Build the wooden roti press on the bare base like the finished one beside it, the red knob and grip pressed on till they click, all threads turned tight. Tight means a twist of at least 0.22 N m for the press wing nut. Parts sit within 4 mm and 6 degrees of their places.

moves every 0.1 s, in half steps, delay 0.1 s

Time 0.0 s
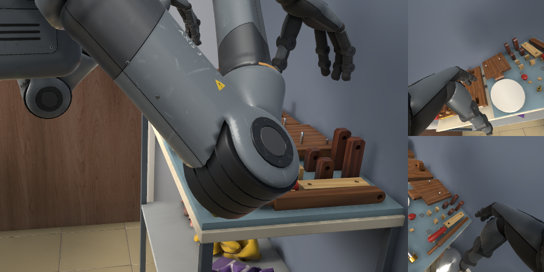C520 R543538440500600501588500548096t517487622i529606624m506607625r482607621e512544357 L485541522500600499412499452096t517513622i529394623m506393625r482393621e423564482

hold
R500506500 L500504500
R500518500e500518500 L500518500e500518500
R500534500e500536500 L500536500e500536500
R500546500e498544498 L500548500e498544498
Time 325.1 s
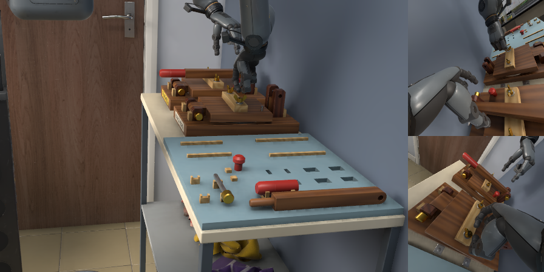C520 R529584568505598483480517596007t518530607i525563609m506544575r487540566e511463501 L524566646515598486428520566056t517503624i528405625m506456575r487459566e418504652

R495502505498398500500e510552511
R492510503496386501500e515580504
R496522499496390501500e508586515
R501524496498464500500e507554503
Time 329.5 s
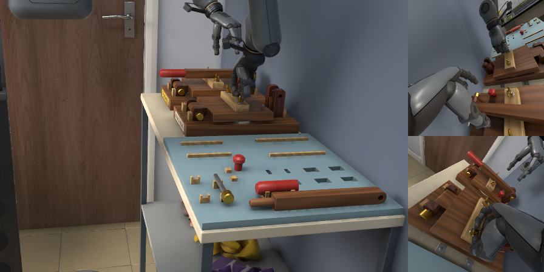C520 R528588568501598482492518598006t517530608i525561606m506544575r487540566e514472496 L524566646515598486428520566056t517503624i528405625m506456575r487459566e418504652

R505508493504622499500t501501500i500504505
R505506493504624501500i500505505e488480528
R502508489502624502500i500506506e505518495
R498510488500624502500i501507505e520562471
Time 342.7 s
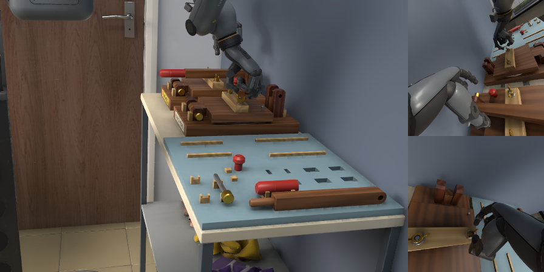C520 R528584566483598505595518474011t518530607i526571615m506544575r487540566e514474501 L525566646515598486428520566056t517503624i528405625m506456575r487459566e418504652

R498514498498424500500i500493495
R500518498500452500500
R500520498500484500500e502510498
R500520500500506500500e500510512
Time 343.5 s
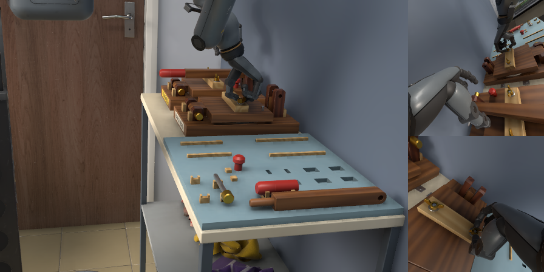C520 R528589566483598497597518518007t518530607i525563609m506544575r487540566e515474496 L524567646515598486428520566056t517503624i528405625m506456575r487459566e418504652

hold
hold
hold
R500500500500532500500
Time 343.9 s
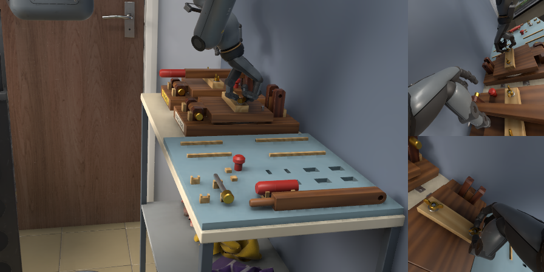C520 R528589566483598497597517517007t518530607i525563609m506544575r487540566e515474495 L524567646515598486428520566056t517503624i528405625m506456575r487459566e417504652

R498500500500564502500
R494502501500572502500e496518535
R496500501500568500500
R496500503500556500500
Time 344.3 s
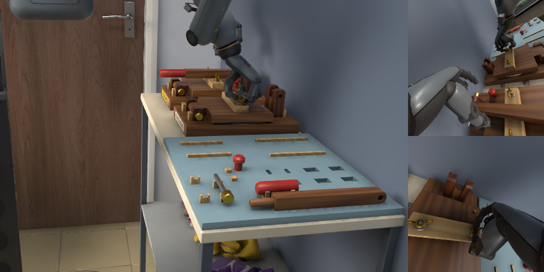C520 R528589566482598505595518475007t518530607i525563609m506544575r487540566e514477499 L524566646515598486428520566056t517503624i528405625m506456575r487459566e418504652

R498500500500544500500 L500500500
R500500500500538500500
R498500502500536500500e495506519
R498500502500536500500
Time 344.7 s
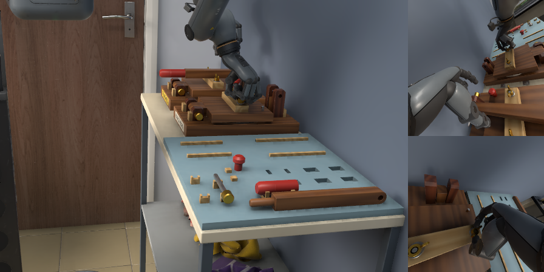C520 R527589566485598510582518445007t517530607i525563609m506544575r487540566e514480503 L524567646515598486428520566056t517503624i528405625m506456575r487459566e418504652

R498500502500536500500
R498500500500536500500
R498500500500536500500t501501500
R498500500500536500500
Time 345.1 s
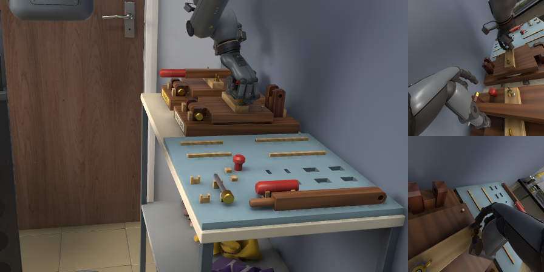C520 R527589567488598514564518425007t517530607i525563609m506544575r487540566e513482506 L524566646515598486428520566056t517503624i528405625m506456575r487459566e418504652

R498500502500536502500
R500500502500532502500
R493500509500524502500e501546492
R493500509500522500500e500618451
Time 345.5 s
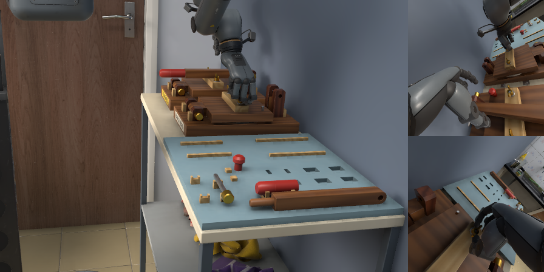C520 R527589567491598516543518411006t517530607i525563609m506544575r487540566e512485508 L524567646515598486428520566056t517503624i528405625m506456575r487459566e418504652

R497506496500526500500e481674434
R501510484500530500500e459668450
R502506489500534500500i500498499e443634483
R505498503500536498500e439602514
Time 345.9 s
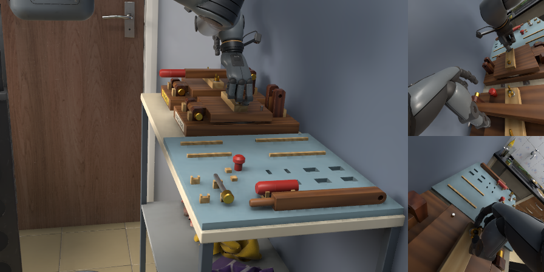C520 R527589567494598518524519405007t517529608i525563609m506544575r487540566e509515498 L525566646515598486428520566056t517503624i528405625m506456575r487459566e418504652

R505498505500528498500e455564521
hold
R502500500500502500500
hold
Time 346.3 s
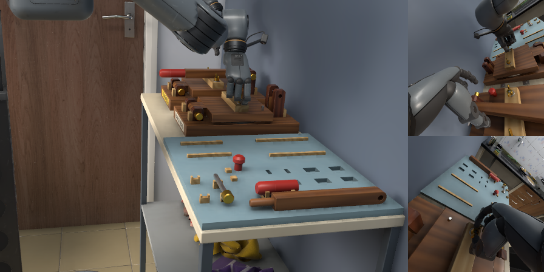C520 R528589568498598518508518402006t517530608i525562608m506544575r487540566e500530500 L524567646515598486428520566056t517503624i528405625m506456575r487459566e418504652

hold
R498492500500482498500t502501500i500500501
R498484500498454498500
R502478500500426500500
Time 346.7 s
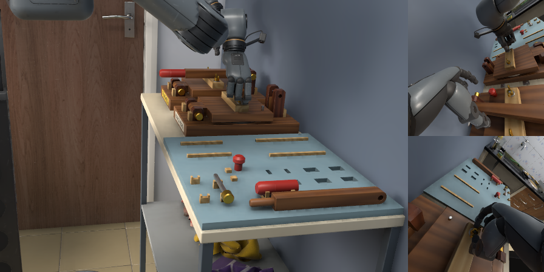C520 R528587568497598518518518403006t518530608i525562609m506544575r487540566e500529499 L524567646515598486428520566056t517503624i528405625m506456575r487459566e418504652

R504478497500404502500t499500500i500501500
R504482497498392500500e533458440
R504488497498386500500e532452436
R504494499498384502500e526452433
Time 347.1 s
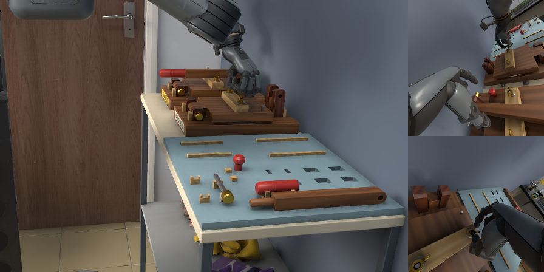C520 R528583567486598510578517440006t518531608i525563609m506544575r487540566e506523490 L524566646515598486428520566056t517503624i528405625m506456575r487459566e418504652

R504498501500384502500
R504500501500384500500e514456435
R502500502500384500500
R503498504500384502500
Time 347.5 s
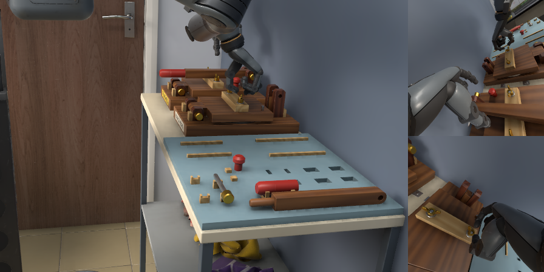C520 R529583567483598495596518522006t517530608i525563609m506544575r487540566e510513476 L524567646515598486428520566056t517503624i528405625m506456575r487459566e418504652

R503500504500384502500e509450468
R503500506500390502500
R503498506500398502500
R503498506500404502500e513448516
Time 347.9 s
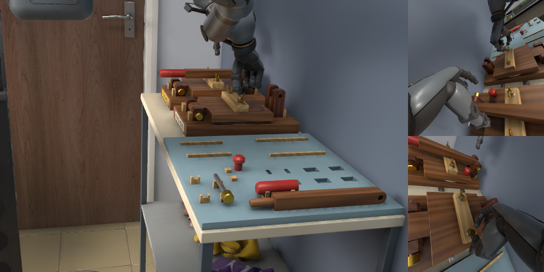C520 R529583567492598483547518586006t517530608i525563609m506544575r487540566e512503469 L524566646515598486428520566056t517503624i528405625m506456575r487459566e418504652

R503500504500410500500
R501500504500414500500
R499504504500412502500
R497506505500408502500
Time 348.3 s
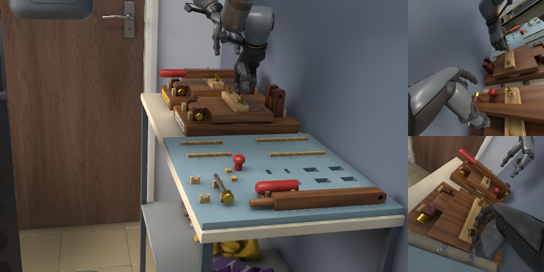C520 R529584568504598482483518597006t517530608i525563609m506544575r487540566e515494473 L524567646515598486428520566056t517503624i528405625m506456575r487459566e418504652

R494512503500418500500
R496518503500446500500e500518535
R498520500
R500514498498506500500
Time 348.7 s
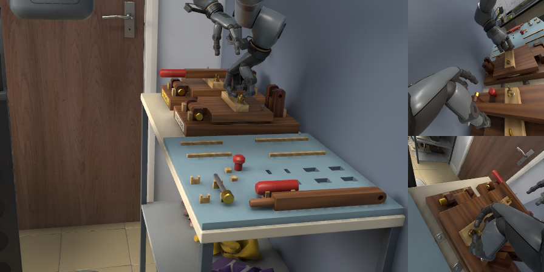C520 R529587569511599487439517577006t517530608i525563609m506544575r487540566e515498481 L524567646515598486428520566056t517503624i528405625m506456575r487459566e418504652

R502510498500516500500
R502504500500512500500
hold
hold
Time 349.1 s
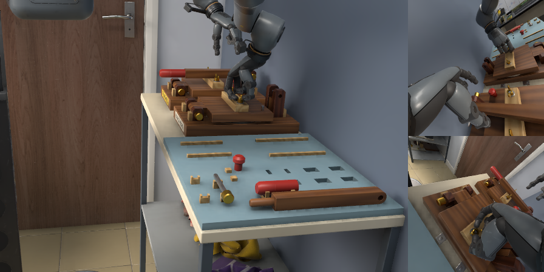C520 R529589569510598485445517582006t517530608i525563609m506544575r487540566e515499481 L524566646515598486428520566056t517503624i528405625m506456575r487459566e418504652

hold
hold
R502498498500532500500
R505498495502564500500
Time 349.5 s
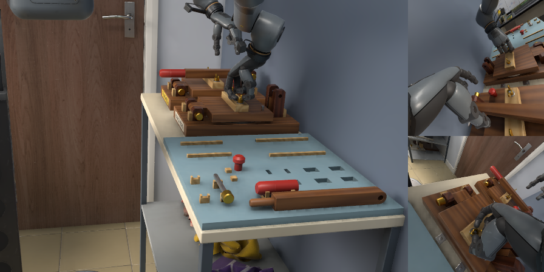C520 R529589569509598485448518583006t517530608i525563609m506544575r487540566e515499482 L524567646515598486428520566056t517503624i528405625m506456575r487459566e418504652

R503500493502578498500
R501500496502578500500
R500498498502578500500
R500500498502576500500
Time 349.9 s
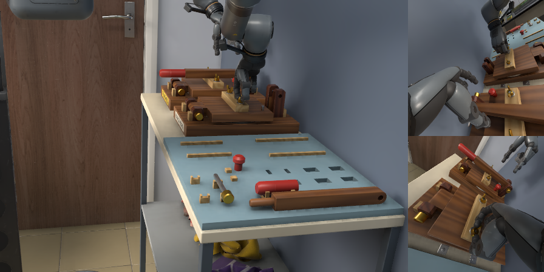C520 R530588568500598482501518598007t517530608i525563609m506544575r487540566e515496475 L524566646515598486428520566056t517503624i528405625m506456575r487459566e418504652

R500500498502570500500
R500500498502562500500t501500500i500499500
R500500498500554500500
R500500498500546500500e496518499
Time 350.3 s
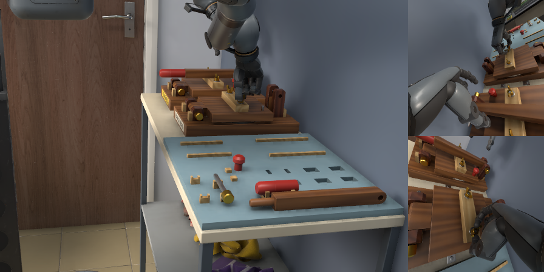C520 R529588567492598485548518586007t517530608i525563609m506544575r487540566e513502470 L524567646515598486428520566056t517503624i528405625m506456575r487459566e418504652

R500500498500542500500i500499499
R498500498502542500500
R498500498502542500500
R498500498500542500500
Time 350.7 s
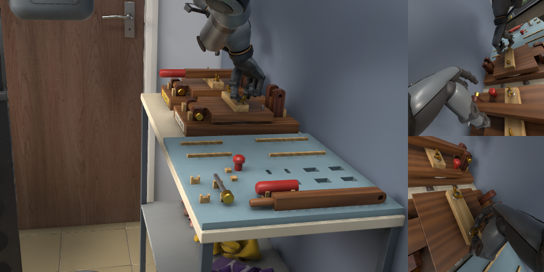C520 R529588567487598488573517567007t517530608i525563609m506544575r487540566e512506470 L524567646515598486428520566056t517503624i528405625m506456575r487459566e418504652

R498500498500542500500
R498500498500542500500e498512514
R498500498500540500500i500499500
R500500498500540500500t501500499
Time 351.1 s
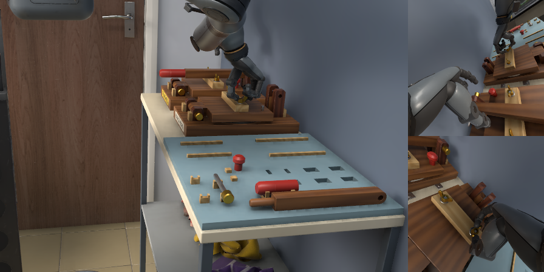C520 R529588567484598493590518541007t517530608i525563609m506544575r487540566e511510472 L524567646515598486428520566056t517503624i528405625m506456575r487459566e418504652

R500498498500542500500
R498500498500542498500
R498500498500540498500
R498500498500540500500e498512523
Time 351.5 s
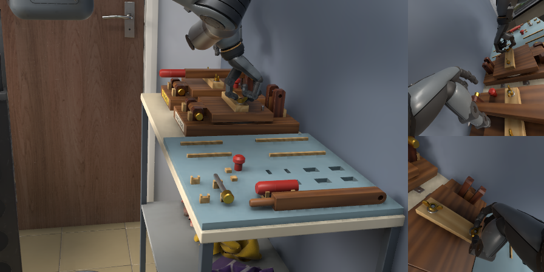C520 R528588567483598498598517511007t517530607i525563609m506544575r487540566e510514475 L524567646515598486428520566056t517503624i528405625m506456575r487459566e418504652

R498500498500542500500
R498498500500542500500
R498498500500542500500t501501500
R498500500500540500500
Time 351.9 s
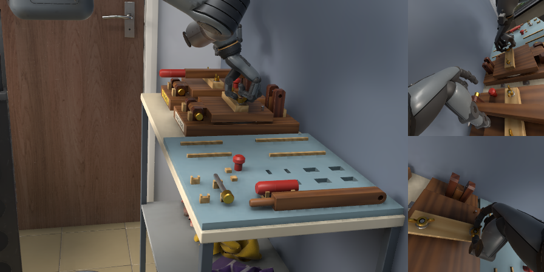C520 R528588567483598504596518480007t517529607i525562609m506544575r487540566e509517480 L524567646515598486428520566056t517503624i528405625m506456575r487459566e418504652

R498500500500540500500
R498500500500542500500e494512525
R498500500500542500500
R498498500500540500500t500502501
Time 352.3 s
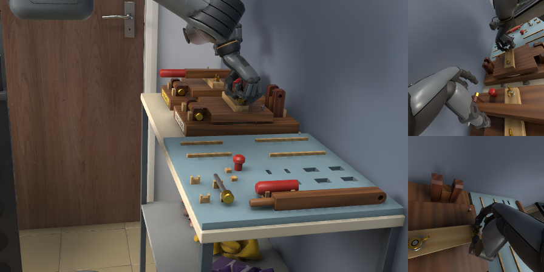C520 R528588567485598509585518451007t518530607i525562609m506544575r487540566e507521485 L524567646515598486428520566056t517503624i528405625m506456575r487459566e418504652

R498498500500540500500
R498500500500542500500t500502500
R498500500500542500500
R498500500500542500500e492508526
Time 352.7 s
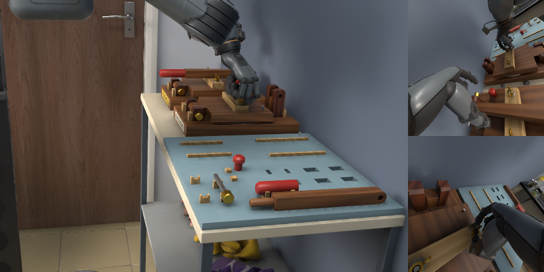C520 R528588567488598513566518427006t517530608i525563609m506544575r487540566e505524490 L524567646515598486428520566056t517503624i528405625m506456575r487459566e418504652

R498500500500540500500
R498500500500540500500
R498500502500542500500
R498500502500538500500t501500499
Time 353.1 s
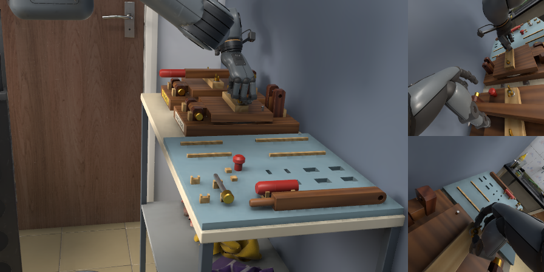C520 R528588568492598516541518410006t517531608i525563609m506544575r487540566e503526495 L524567646515598486428520566056t517503624i528405625m506456575r487459566e418504652

R500500500500524500500
hold
hold
R500490500500470500500t502500500
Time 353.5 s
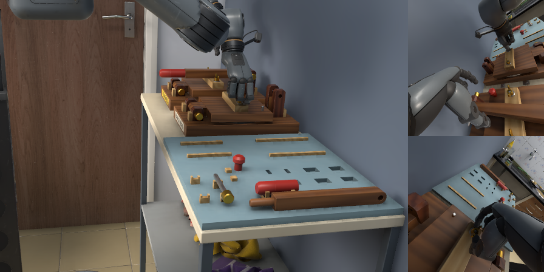C520 R528588568495598517527518405006t517530607i525562609m506544575r487540566e501528498 L524567646515598486428520566056t517503624i528405625m506456575r487459566e418504652

R502482500500438500500e523476468
R506478497500414500500t501500500e533462452
R503480495498398500500t499500500e533456440
R504484497498388500500i500501500e528454435
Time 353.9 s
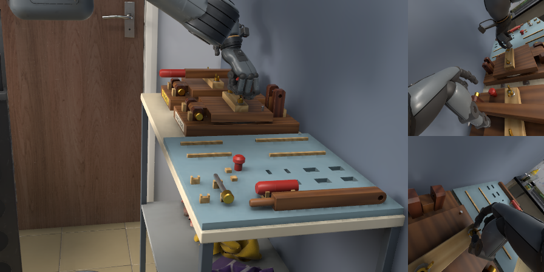C520 R528585568488598513569518430006t519530607i525562609m506544575r487540566e505524492 L524567646515598486428520566056t517503624i528405625m506456575r487459566e418504652

R504490499498386500500e522454434
R504496499500384502500e517452432
R504498501500384502500
R505498503500384502500
